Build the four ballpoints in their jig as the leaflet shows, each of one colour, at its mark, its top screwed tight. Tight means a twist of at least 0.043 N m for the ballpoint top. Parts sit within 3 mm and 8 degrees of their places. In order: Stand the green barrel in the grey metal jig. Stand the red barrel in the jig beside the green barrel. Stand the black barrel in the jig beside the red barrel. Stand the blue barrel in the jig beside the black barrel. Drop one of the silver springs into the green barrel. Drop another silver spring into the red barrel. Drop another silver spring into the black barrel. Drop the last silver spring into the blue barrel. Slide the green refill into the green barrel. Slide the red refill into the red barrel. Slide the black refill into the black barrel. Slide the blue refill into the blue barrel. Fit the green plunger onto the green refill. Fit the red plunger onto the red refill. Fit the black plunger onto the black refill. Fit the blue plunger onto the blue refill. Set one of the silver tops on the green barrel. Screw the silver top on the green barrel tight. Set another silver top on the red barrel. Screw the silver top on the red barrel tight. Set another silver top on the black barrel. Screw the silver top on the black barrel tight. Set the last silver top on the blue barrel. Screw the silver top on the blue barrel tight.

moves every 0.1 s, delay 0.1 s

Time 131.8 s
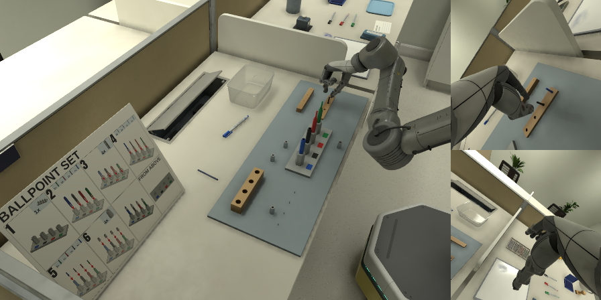C543 R620607600500600500411500546104t509490633i525612635m507613635r489613631e718589618 L594693540480597491567507426005t516465634i517434636m507453580r489456571e609668441

hold
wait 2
L499499499
hold
hold
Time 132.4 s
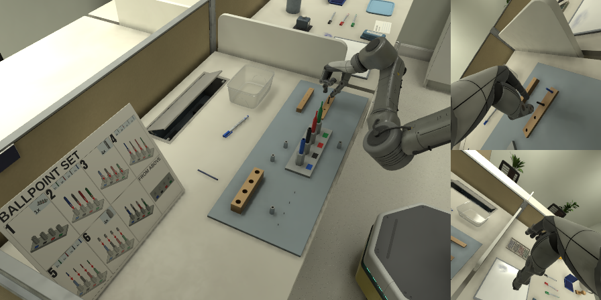C543 R620607600500600500411500546104t509490633i525612635m507613635r489613631e718589618 L594693540480598491567507426005t516465634i517434636m507453580r489456571e609668441

hold
L504507501
L507515504e504502503
L506517503
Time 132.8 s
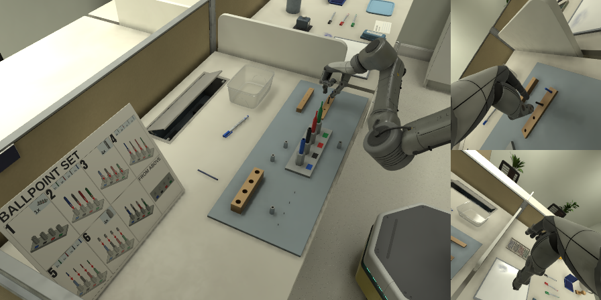C543 R620607600500600500411500546104t509490633i525612635m507613635r489613631e718589618 L595695541480598491567507426005t516465634i517434636m507453580r489456571e610668441

L502513501t500498500i500504500
L501507499t501495500i501507500
L500502499t501495500i501507499
Lt501495500i501507499
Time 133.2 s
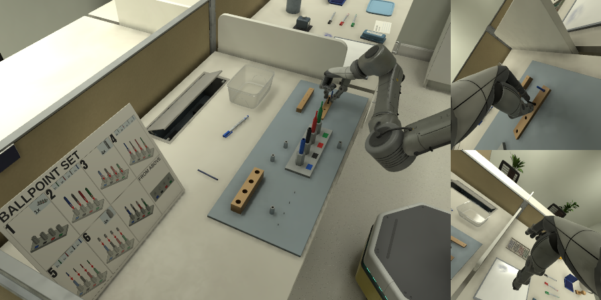C543 R620607600500600500411500546104t509490633i525612635m507613635r489613631e718589618 L596700542480598491567507426000t517461634i517439636m507453580r489456571e611669441

Lt501496500
Lt500499499i500502499
Lm500500499r500500499
L501498499t500497499i500503499
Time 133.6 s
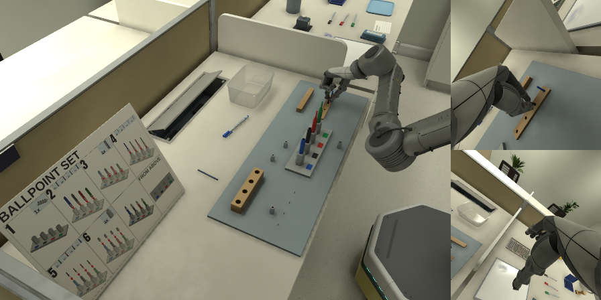C543 R620607600500600500411500546104t509490633i525612635m507613635r489613631e718589618 L596700542480598491567507426000t517460635i518442636m507453580r489456571e611669441

L501490499t501495499i501504499m500500497r500500497
L500479498t500495499m500500496r500500497
L499465496t500495498i501506498r500500497
L496455492m500500497r500499497e486486505
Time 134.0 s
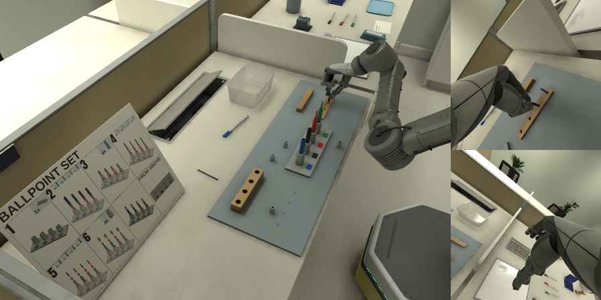C543 R620607600500600500411500546104t509490633i525612635m507613635r489613631e718589618 L596695542480598492567508426000t517459634i518442636m507453576r489456568e611668442

L491450480m500500497e482485496
L484449467r500499498e479485485
L479455454e479488472
L475463448e480489464
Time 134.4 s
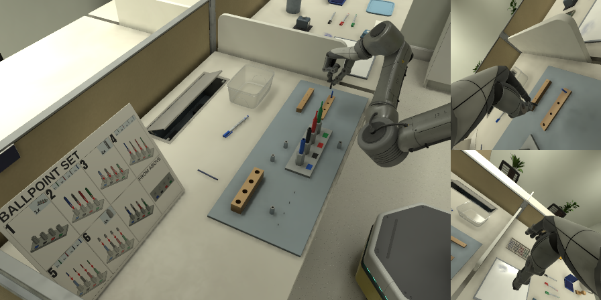C543 R620608600500600500411500546104t509490633i525612635m507613635r489613631e718589618 L591675532479598492567508426000t517460634i518443636m507453573r489455565e604663439

L473471444e484491456
L472477441e487491451
L472482439499499500500e490491445
L471487438
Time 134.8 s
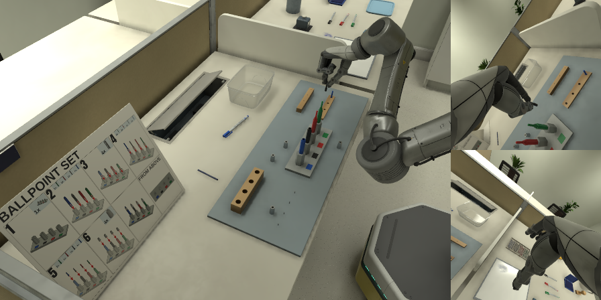C543 R620607600500600500411500546104t509490633i525612635m507613635r489613631e718589618 L580664510479598492567508426000t517460634i518443636m507453573r489455565e597660421

L470493438
L471499439
L475507445500500500500
L479513454
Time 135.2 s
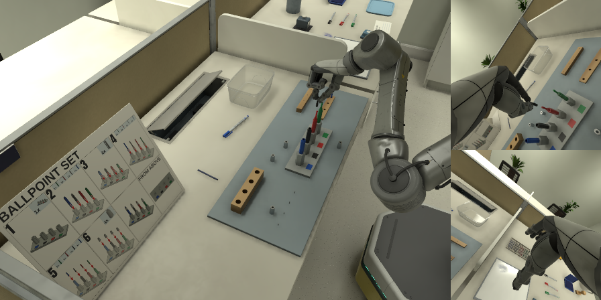C543 R620607600500600500411500546104t509490633i525612635m507613635r489613631e718589618 L568662486480598492567508426000t517460634i518443636m507453573r489455565e597656396

L486518469
L492518483
L497512493
L500504498
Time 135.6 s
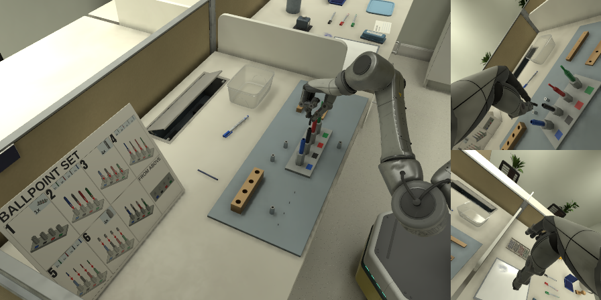C543 R620607600500600500411500546104t509490633i525612635m507613635r489613631e718589618 L563669474480598492567508426000t517460634i518443636m507453573r489455565e604656381

hold
hold
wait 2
L501499500
hold
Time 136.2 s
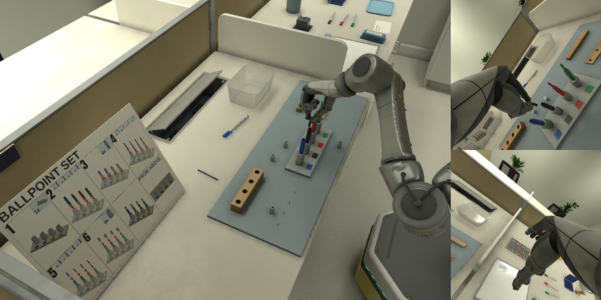C543 R620607600500600500411500546104t509490633i525612635m507613635r489613631e718589618 L563669474480598492567508426000t517460634i518443636m507453573r489455565e604657380

hold
hold
L505503502
L509505504
L506506504
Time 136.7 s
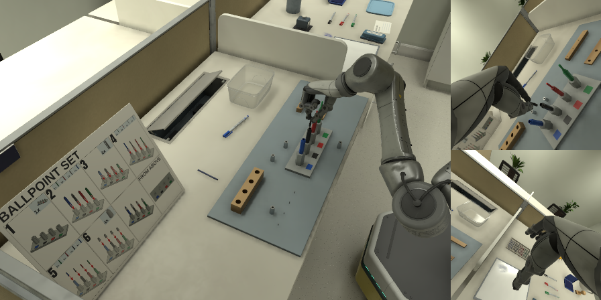C543 R620607600500600500411500546104t509490633i525612635m507613635r489613631e718589618 L564670475480598492567508426000t517460634i518443636m507453573r489455565e605657380

L501505502
L498506500
L498505499
L499503499
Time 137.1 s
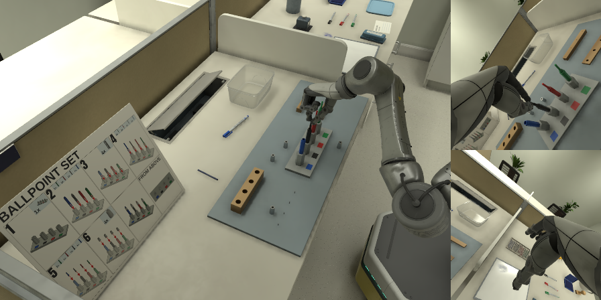C543 R620607600500600500411500546104t509490633i525612635m507613635r489613631e718589618 L564673476480598492567508426000t517460634i518443636m507453573r489455565e606659381

hold
hold
hold
L501501499t500498499i500503499
L502503499t500501500i500501500
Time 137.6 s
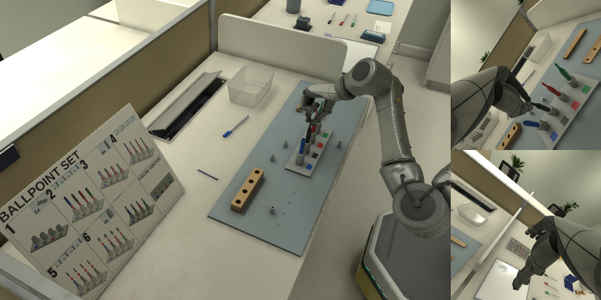C543 R620607600500600500411500546104t509490633i525612635m507613635r489613631e718589618 L564673476480598492567508426000t517460634i518443636m507453573r489455565e606659381

Li500499500
hold
Lt500501500i500498500
hold
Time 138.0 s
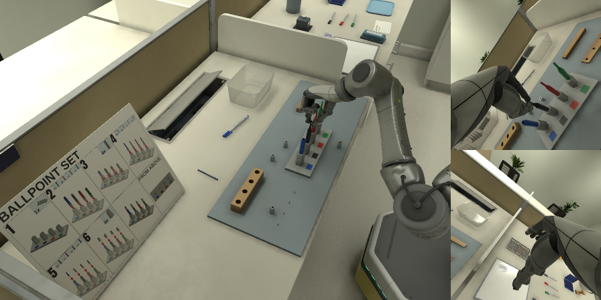C543 R620607600500600500411500546104t509490633i525612635m507613635r489613631e718589618 L564674476480598492567508426000t517461634i518441636m507453573r489455565e606660381

Lt499504500i499496500
Li499494500m500500502r500501502
Lm500501504r500501504
Lt500500501m500501504r500501505
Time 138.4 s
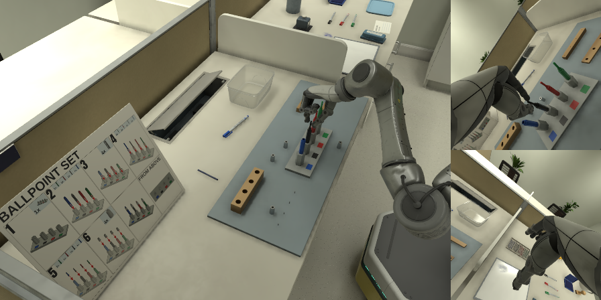C543 R620607600500600500411500546104t509490633i525612635m507613635r489613631e718589618 L564674476480598492567508426004t516465634i517437635m507453574r489456566e606660381

Lt500499500m500501504
L501498499m500500502r500500502
L501489500m500499502r500500502
L503479505
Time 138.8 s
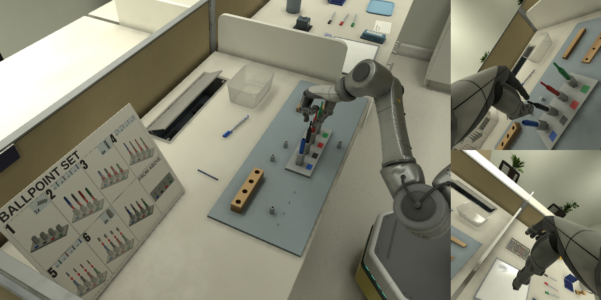C543 R620607600500600500411500546104t509490633i525612635m507613635r489613631e718589618 L564674476480598492567508426004t516464634i517435636m507454579r489456570e606660381

L511477520
L519483537m500500501
L524492549e485504555
L526498555e489505559
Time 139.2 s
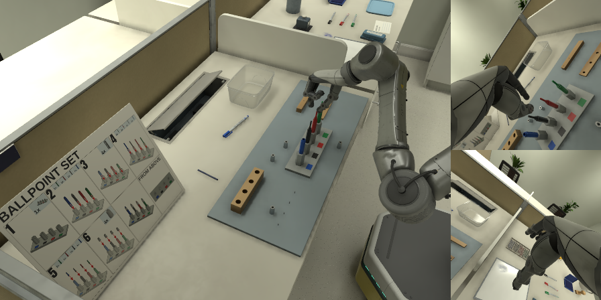C543 R620607600500600500411500546104t509490633i525612635m507613635r489613631e718589618 L569666487479598492567508426004t516464634i517435636m507453580r489456572e601659391

L528503556
L528506556
L528510555
L527513554
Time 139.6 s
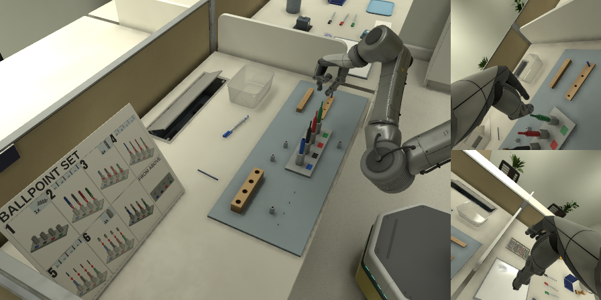C543 R620607600500600500411500546104t509490633i525612635m507613635r489613631e718589618 L580668510480598491567508426004t516464634i517435636m507453580r489456572e599662415

L527516554e510503549
L526518553
L526523551
L524527548
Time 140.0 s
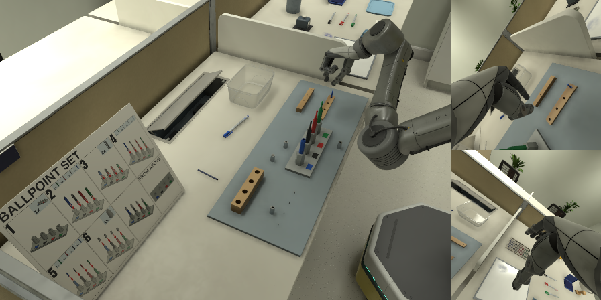C543 R620607600500600500411500546104t509490633i525612635m507613635r489613631e718589618 L591675533480597491567507426004t516464634i517435636m507453580r489456572e603663437

L520531540
L516533530
L510530517e510505509
L504523507
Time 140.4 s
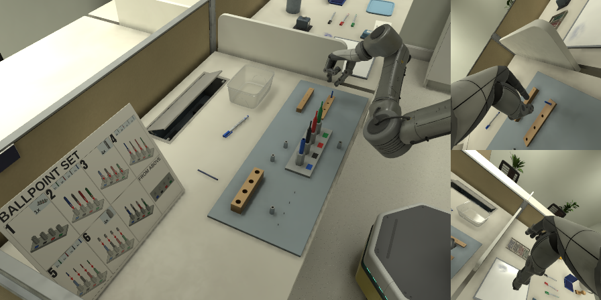C543 R620608600500600500411500546104t509490633i525612635m507613635r489613631e718589618 L599688549480597491567507426004t516464634i517435636m507453580r489456572e611666450

L500512501
L500505499
hold
hold
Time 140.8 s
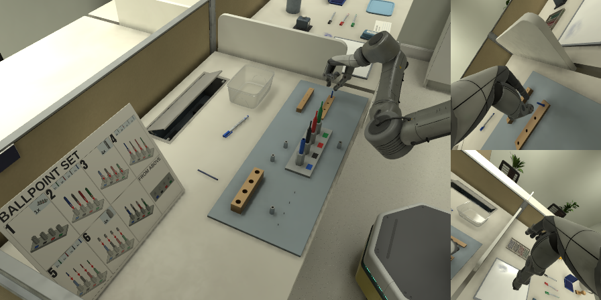C543 R620607600500600500411500546104t509490633i525612635m507613635r489613631e718589618 L599693550479598492567508426004t516464634i517435636m507453580r489456572e613667450

hold
hold
L500499498
hold
L500499498
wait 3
L504507502
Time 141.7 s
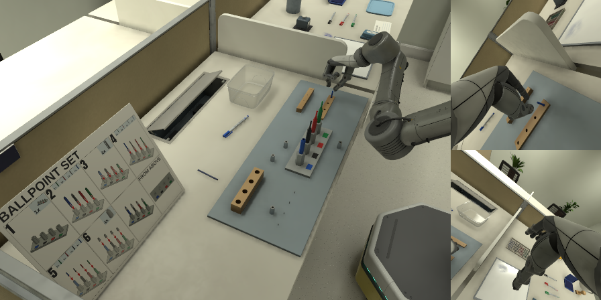C543 R620607600500600500411500546104t509490633i525612635m507613635r489613631e718589618 L599693550480598492567508426004t516464634i517435636m507453580r489456572e613667450

L506515504
L506517503
L502513501t500499500i500502500
L501507499t501496500i501506500
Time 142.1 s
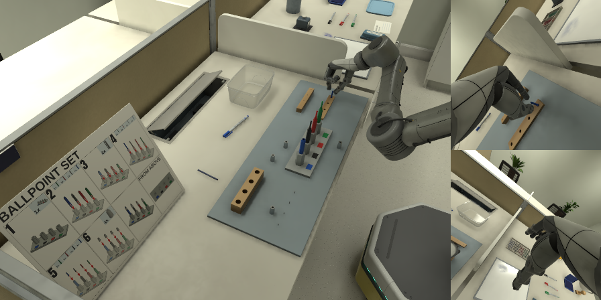C543 R620607600500600500411500546104t509490633i525612635m507613635r489613631e718589618 L600697551480598492567508426004t516464634i517435636m507453580r489456572e615668450

hold
Lt501496501i501506500
L500499499t501497501i501506500
Lt501495500i500504500
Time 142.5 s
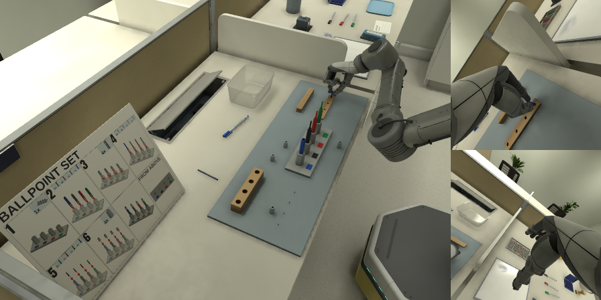C543 R620607600500600500411500546104t509490633i525612635m507613635r489613631e718589618 L601700551480598492567508426000t517460634i518440636m507453580r489456572e615669450

Lt500498499i500502499m500500499r500500499
L500498499t500497498i500504498m500500498
L500490499t501495498i501504498m500500497r500500497
L500479498t501493498m500500496r500500497
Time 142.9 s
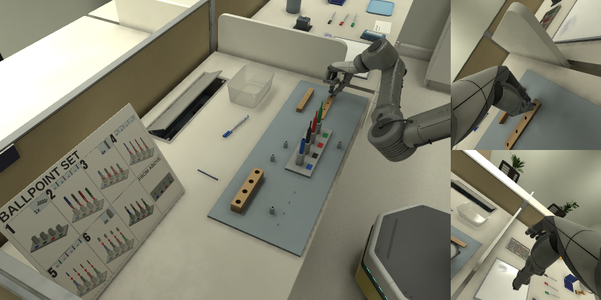C543 R620607600500600500411500546104t509490633i525612635m507613635r489613631e718589618 L601700551480598492567508426000t516461635i518444636m507453579r489456571e615669450

L500465497r500500497
L498455494m500500497r500500497e487485508
L493448484e477479501
L487445473i500501499m500500498r500499498e460466489
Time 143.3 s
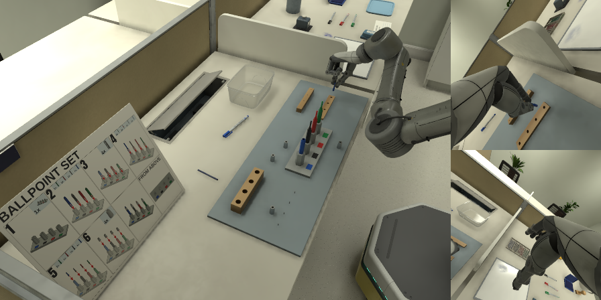C543 R620607600500600500411500546104t509490633i525612635m507613635r489613631e718589618 L600688550480598492567508426000t516462635i518445635m507453575r489456567e613666452

L481451461e455464476
L476459452e464474466
L474469446e476487458
L473475443e482492453
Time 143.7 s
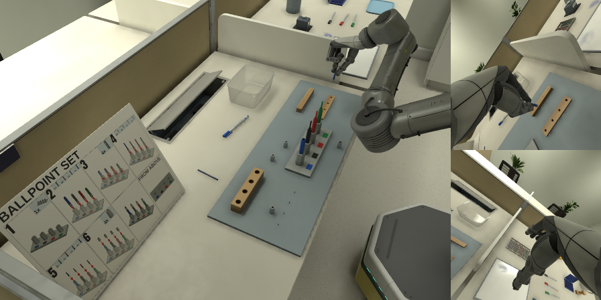C543 R620608600500600500411500546104t509490633i525612635m507613635r489613631e718589618 L593668536479598493567509426000t516462635i518445635m507453573r489455565e597654442

L472482441e486493447
L470487439
L470491439499499500500
L470495439
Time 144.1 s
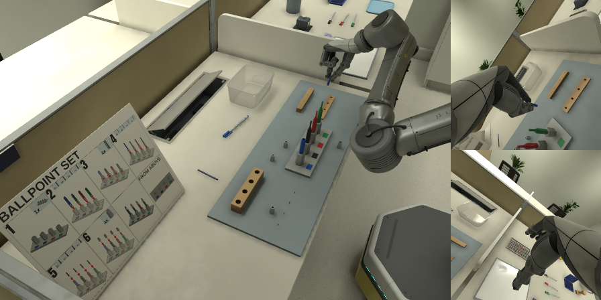C543 R620607600500600500411500546104t509490633i525612635m507613635r489613631e718589618 L582660513479598493567509426000t516462635i518445635m507453573r489455565e592652421

L470499439
L471502439
L471506439
L472509440e521494438
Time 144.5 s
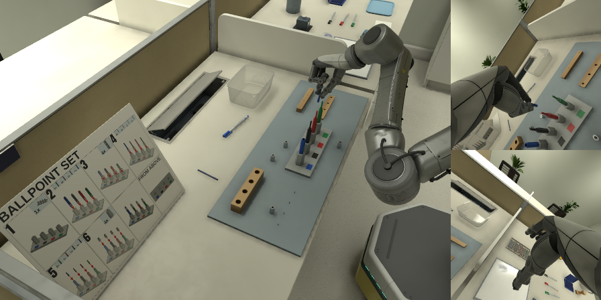C543 R620607600500600500411500546104t509490633i525612635m507613635r489613631e718589618 L569660489479598492567508427000t516462635i518445635m507453573r489455565e593650394

L474513446
L479516455
L485517469
L492516482
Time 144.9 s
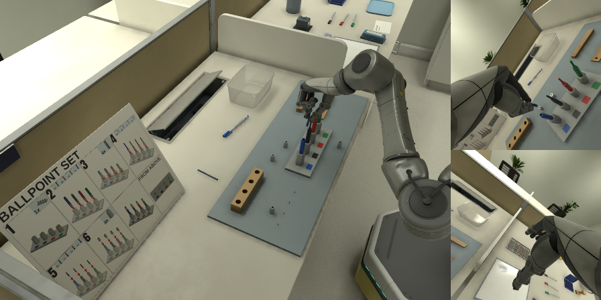C543 R620607600500600500411500546104t509490633i525612635m507613635r489613631e718589618 L559665467480598492567508427000t516462635i518445635m507453573r489455565e602647370

L497510493
L499504497
hold
hold
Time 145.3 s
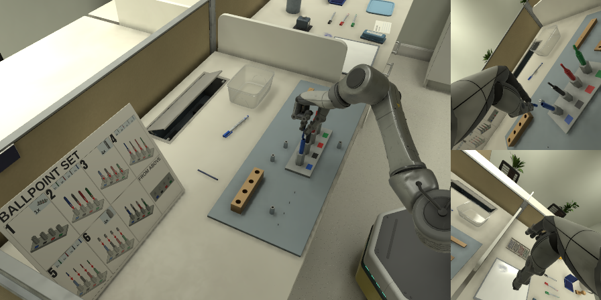C543 R620607600500600500411500546104t509490633i525612635m507613635r489613631e718589618 L556669462480598492567508427000t516462635i518445635m507453573r489455565e606647366

hold
hold
L502499501
hold
hold
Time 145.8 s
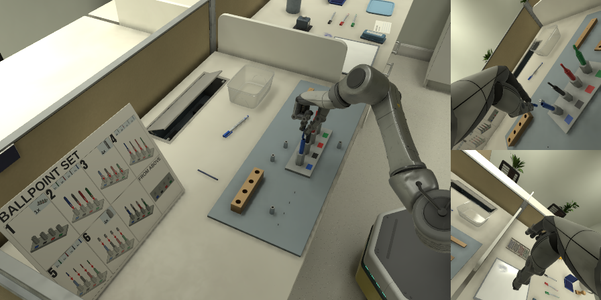C543 R620607600500600500411500546104t509490633i525612635m507613635r489613631e718589618 L556669462479598492568508427000t516462635i518445635m507453573r489455565e606647366

hold
L505502503
L508504506
L506506505
L501505502
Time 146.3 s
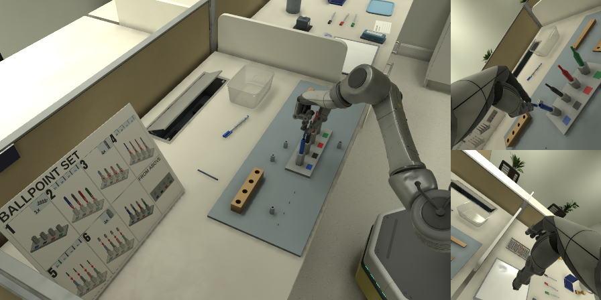C543 R620607600500600500411500546104t509490633i525612635m507613635r489613631e718589618 L558670464479598492568508427000t516462635i518445635m507453573r489455565e606649367

L498505500
L497505499
hold
hold
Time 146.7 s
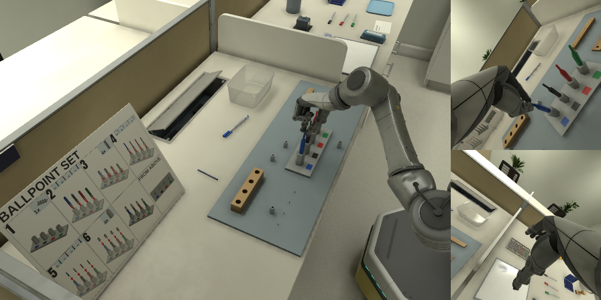C543 R620607600500600500411500546104t509490633i525612635m507613635r489613631e718589618 L557673464479597492568508427000t516462635i518445635m507453573r489455565e606650368

hold
L502501500t501496499i500501500
L502502499t500501500i500499500
L502502499
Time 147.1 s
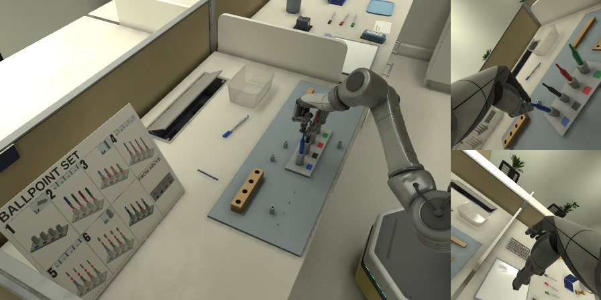C543 R620607600500600500411500546104t509490633i525612635m507613635r489613631e718589618 L557673464479597492568508427000t516462635i518445635m507453573r489455565e607650368

Li500499500
Lt500500499
Li499496501
Lt500503499i499492502
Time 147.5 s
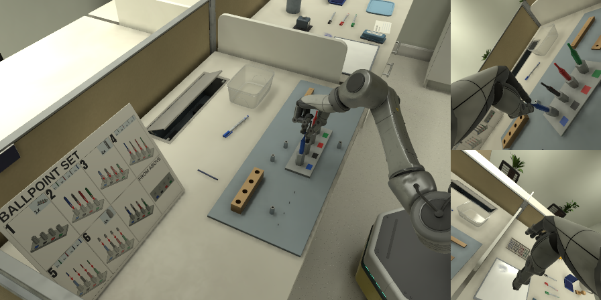C543 R620607600500600500411500546104t509490633i525612635m507613635r489613631e718589618 L558674464479598492568508427000t516465635i518446635m507453573r489455565e607651368

Lt499506499i498484501m500500503r500501503
Li497482501m500500505r500501505
Lt500501500i499493499m500500505
Lt500498500i500501499r500500503
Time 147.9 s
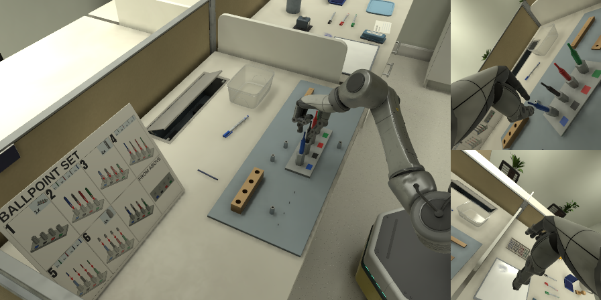C543 R620607600500600500411500546104t509490633i525612635m507613635r489613631e718589618 L557674464479598492568508427011t515470634i517433636m507453576r489456568e607651368

Lt501496500m500500502
hold
Lt500497500
hold
L501498499
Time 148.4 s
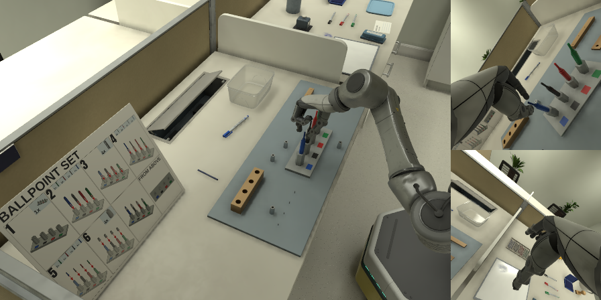C543 R620607600500600500411500546104t509490633i525612635m507613635r489613631e718589618 L557674464479598492568508427006t516466634i517434636m507453580r489456571e607651368

L501493499t500499500
L501486500
L503480501
L506477502
